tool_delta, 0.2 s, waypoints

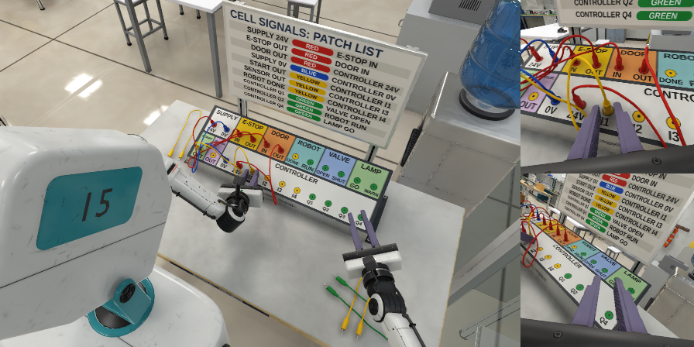R 268 809 488, -4 17 98, 95 -29 9, 23. L -25 902 710, 20 39 90, 98 -13 -16, 23. Base. Camera 981, 0 79 62, 100 0 0

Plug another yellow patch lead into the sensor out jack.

R500500500 L501500497500500500500
